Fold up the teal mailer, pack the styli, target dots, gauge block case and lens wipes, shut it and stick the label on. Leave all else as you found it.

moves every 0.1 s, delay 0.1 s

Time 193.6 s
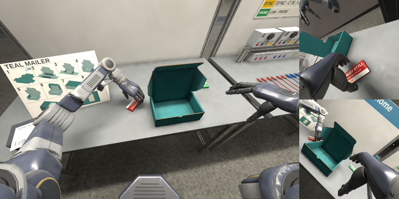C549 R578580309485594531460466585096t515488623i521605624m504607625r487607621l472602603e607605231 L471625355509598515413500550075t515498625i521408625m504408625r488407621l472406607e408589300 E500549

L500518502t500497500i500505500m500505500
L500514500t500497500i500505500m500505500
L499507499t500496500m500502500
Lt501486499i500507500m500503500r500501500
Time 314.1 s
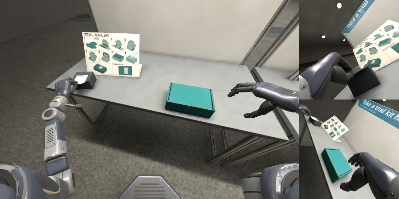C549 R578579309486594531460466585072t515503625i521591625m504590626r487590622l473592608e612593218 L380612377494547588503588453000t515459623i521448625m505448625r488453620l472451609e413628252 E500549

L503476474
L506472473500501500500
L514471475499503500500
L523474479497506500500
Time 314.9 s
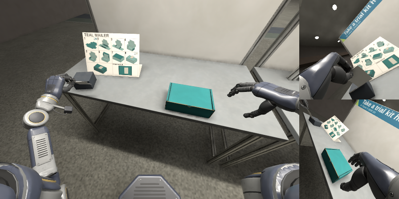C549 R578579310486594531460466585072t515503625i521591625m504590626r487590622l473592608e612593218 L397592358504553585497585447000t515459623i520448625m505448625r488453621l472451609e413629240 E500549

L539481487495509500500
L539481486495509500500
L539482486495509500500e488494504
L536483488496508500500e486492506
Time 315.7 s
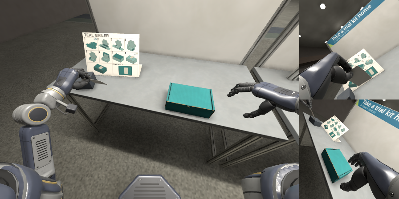C549 R578580310486594531460466585072t515503625i521591625m504590626r487590622l473592608e612593218 L423581349519562577485579440000t515459623i520448625m505448625r488453621l472451609e407627243 E500549

hold
B500499499
B501494490
B503484473
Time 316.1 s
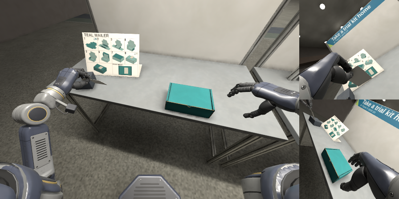C549 R578579310486594531460466585072t515503625i521591625m504590626r487590622l473592608e612593219 L423581350519562576485579440000t515459623i520448625m505448625r488453621l472451609e407627243 E500549

B505474456
B506467444
Lt502491497i500509497 B506465440
B505467444
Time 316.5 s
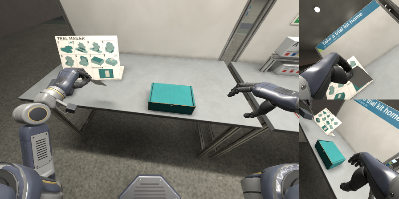C549 R578580310486594531460466585072t515503625i521591625m504590626r487590622l473592608e610593220 L423581350519562576485579440000t515459623i520448625m505448625r488453621l472451609e405627240 E500549

B504474456
B503484472
hold
hold
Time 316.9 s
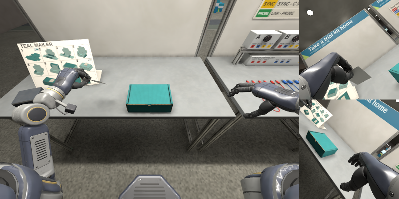C549 R577580310485594531461465585072t515503625i521591625m504590626r487590622l473592608e610593219 L422580349519562576485579440000t516460623i521449625m505448625r488453621l472451609e405627242 E500549

hold
hold
hold
hold
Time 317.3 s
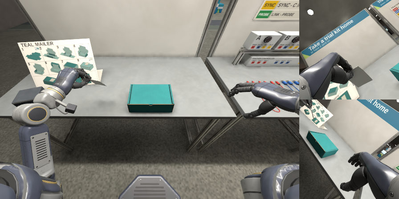C549 R578579310486594531460466585072t515503625i521591625m504590626r487590622l473592608e612593218 L423581350519562576485579440000t516460623i521449625m505448625r488453621l472451609e408627243 E500549

hold
hold
Ri500498500m500498500r500499500l500498501 L520501501501498500500
Rt500503500i500496500m500496500r500496500l500497501 L543503504503496500500
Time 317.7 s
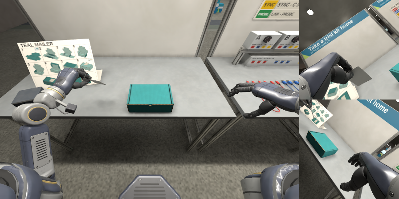C549 R578579310486594531460466585072t515503625i521591625m504590626r487590622l473592608e612593218 L424581350519562577485579440000t516460623i521449625m505448625r488453621l472451609e407627243 E500549

Ri500496500 L552502505504496499500
Rt500503500r500498500 L552502504503496499500
Rt501507500i500495500m500498499 L550502504503495500500
Rt500501500i500499500m500499500 L548502504504495500500
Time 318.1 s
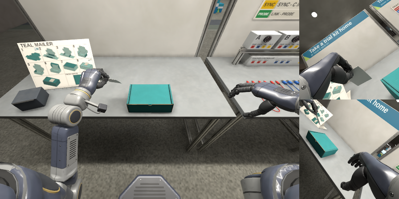C549 R578580310486594531460466585065t515506625i521586625m504587626r487587622l473589609e612593218 L446582352515558580490581443000t516460623i521449625m505448625r488453621l472451609e420632247 E500549

Rt500506500i500497500m500498500 L548503504504495500500
Rt500498500i500502500m500501500 L549503504503495500500
Rm500501500 L549503504503495500500
R497500503499498499500 L549502505504496500500e507496525
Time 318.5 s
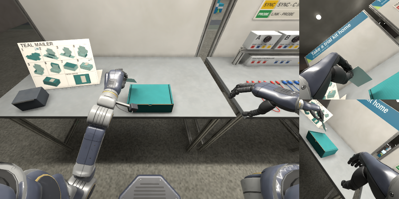C549 R578580310486594531460466585061t515510625i521585625m504586625r487587622l473589609e612593218 L468584355509554584494584446000t516460623i521449625m505448625r488453621l472451609e429634251 E500549

R484502521496487494500 L549502505504496499500e507493531
R470505541492476488500 L549502505504495499500e511491535
R464506552490471485500 L549503506504495499500t502490497i499507497m499502500e516489536
R463506553491471485500 L545505505503496500500
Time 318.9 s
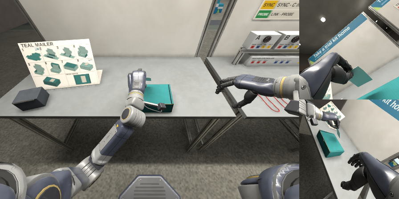C549 R570581322491598520437479575064t515508625i521586625m504586625r487587622l473589609e618585233 L490585357503549587498587451000t516460623i521449625m505448625r488453621l472451609e433631264 E500549

R462506550491471485500 L529510500502498500500
R461505548491471485500 L511517495i499509497m500504499
R461505549491470485500e461464583 L501520493
R461506549491471485500e448468576 L498520493
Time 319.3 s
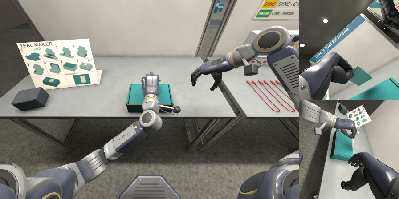C549 R554585344508600504409506541064t515508625i521586625m504586625r487587622l473589609e614567271 L501591357500547588500588453000t516460624i521449626m503448626r488453621l472451609e438629270 E500549

R459508544493475487500e441474565 L499517492t502488496i499509496
R455511536494479490500 L500514491
R451516523497488494500 L499512490499500500500
R447520511 L499512489497500500500
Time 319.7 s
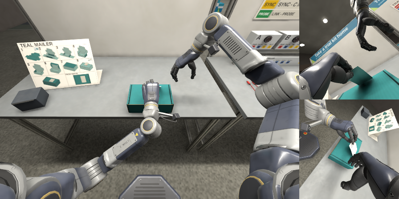C549 R537589361525597498403525505064t515508625i521586625m504586625r487587622l473589609e590556300 L501598354501548588499588452000t516460624i521449625m503448626r488453621l472451609e438632262 E500549

R450521505e470508515 L500511489496500500500
R455520503e473506512 L500512490495500500500e500502494
R462520501e478508509 L500513492494500500500
R469519499 L499512493493499500500
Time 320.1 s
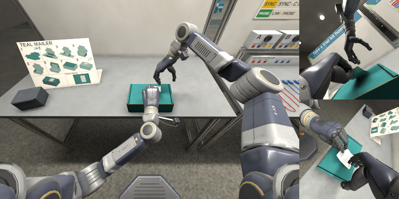C549 R516598364526597498404526504064t515508625i521586625m504586625r487587622l473589609e575558308 L501603350501553585500585447000t516460624i521449625m503448626r488453621l472451609e438633258 E500549

R482512498 L500513492491500500500
L500511493490500500500m501504498
L500507496494500500500
R501499499 L500502498498500500500
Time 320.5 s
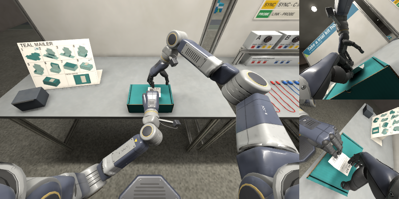C549 R510603364526597499404526504064t515508625i521586625m504586625r487587622l473589609e571561310 L501609347500564577500577436000t516460624i521449625m504448626r488453621l472451609e438633257 E500549

hold
hold
R500507499 Lt501488496r501502499
R500514499
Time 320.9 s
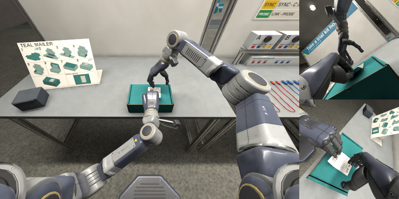C549 R510603365526597499403526504064t515508625i521586625m504586625r487587622l473589609e571561310 L501610347500564577500577436000t516460624i521449625m504449626r487452621l472451609e438633257 E500549

R500515499
R500513499
R500510498
R500508498
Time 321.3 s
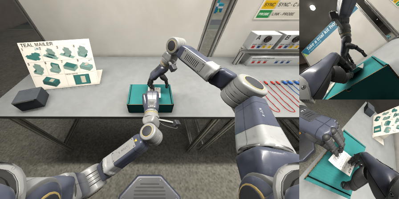C549 R510610365526597499403526504064t515508625i521586625m504586625r487587622l473589609e571565310 L501610347500564577500577436000t516460624i521449625m504449626r488453621l472451609e438633257 E500549

hold
R500503499i500501500 Lt501491497i499506498m500503498r500501499
Lt500497499i500502499m500501499r500501500
Ri500502500 Lt500501500i500499500m500499500r500499500l500499500
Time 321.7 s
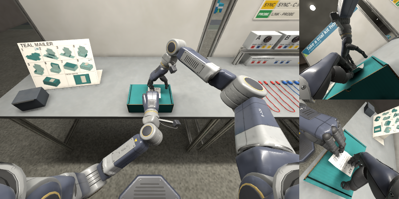C549 R510610365525597499403525504063t515508625i521585625m504585625r487587622l473589609e571566310 L501610347500564577500577436000t516461624i521449626m504448626r488453621l472451609e438633257 E500549

Lt500502500i500498500m500498500r500498500l500497500
Rm500502501 Lt500503500i500497500m500496500r500496500l500496500
Ri500503501 Lt500504500i500495500m500495500r500495500l500495500
Rm500503501 Lt500509500i500490500m500491500r500490500l500490500
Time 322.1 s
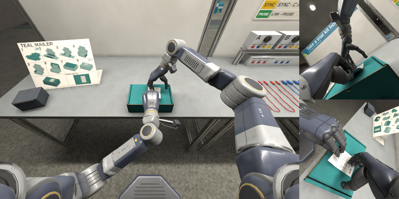C549 R510610365525597499403525504063t515508625i521585625m504585625r487587622l473589609e571566310 L501610347500564577500577436002t516463624i521447625m504445625r488450621l473447609e438633257 E500549

Lt500509500r500491500l500492500
Ri501504500m500503500 Lt499508500r500491500l500493500
Lt499506500l500495500
hold
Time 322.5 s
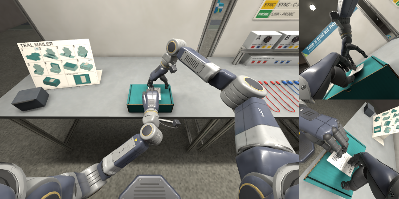C549 R510610365525597499403525504063t515508625i521585626m504586625r487587622l473589609e571566310 L501610347500564577500577436020t516472624i521438625m504437625r488439621l473438609e438633257 E500549

Ri500505499m500503500 Lt499502500
hold
Lt499500500
L500499497t499499500
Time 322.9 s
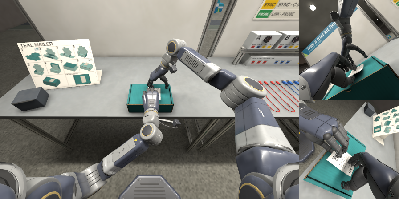C549 R510610365525597499403525504064t515508625i521586625m504587625r487587622l473589609e571566310 L501610347500564577500577436022t515474624i521438625m504437625r488437621l473435609e438633257 E500549

Ri500504500 L499499491t500495500
L499498483
R500503499 L498493475
L493488474
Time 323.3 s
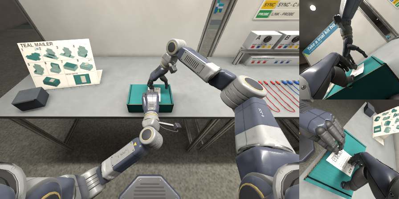C549 R510610365525597499403525504064t515508625i521587625m504587625r487587622l473589609e571566310 L501609342500564577500577436017t515470624i521438625m504437625r488437621l473435609e438634255 E500549

Rm500502501 L477485488499502500500t500499500
L459485504497504500500
L449484514497504500500
R499503497m500501501 L445484517498504500500
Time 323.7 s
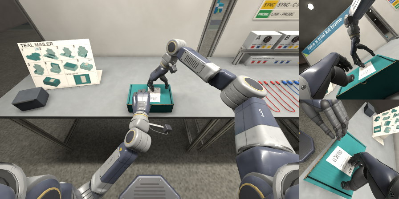C549 R510610365525597499403525504065t515508625i521587625m504587625r487587622l473589609e571566310 L488603339503567575497575433016t515469624i521438625m504437625r488437621l473435609e438635243 E500549

R500503488 L444484519499505500500
R500503478e514501495 L444483518499505500500t500504500i500496500m500496500r500496500l500496500
R500503473i500502501m500502501 L445483516498505500500t500513500i500487500m500488500r500488500l500489500
R501502472 L446484514498505500500t500520500i500480500m500483500r500485501l499481500
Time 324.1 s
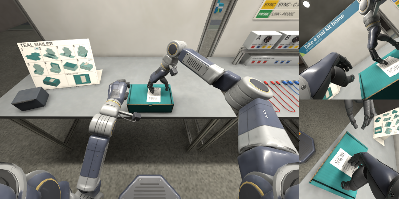C549 R510610359525597500403525505065t515508625i520589625m504586625r487587622l473589609e575566309 L464596347508569572493573432021t515471624i521435625m504435625r488435621l473433609e439635240 E500549

R501502473i501500501 L445484511498505501500t500525500i500476500m500478500r500481501l499477498
R502502476i501499500 L444485508497505501500t500526500i500475500m500477501r500477500l500477495e466491525
R510502483 L443485506497505500500t500523498i500477498m500475499r500474500l500481493
R517502492i501499500m501500500 L443485505497504500500t500515498i500486498r500481499
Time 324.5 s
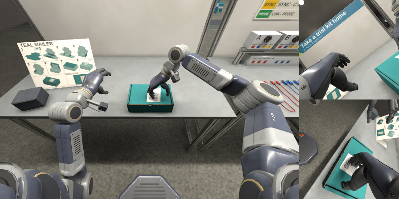C549 R510610349525597500403525504066t515508625i521588626m503587626r487587622l473589609e582568305 L439589352512571569487570430082t515502625i521404626m504407626r488408622l472403606e428633251 E500549

R515502503i500499500 L444484505497504500500l500495497
R510502513i500499500e497496502 L448485505497504500500
R505501521 L468491502
R503501525i500499500 L489497500500501500500
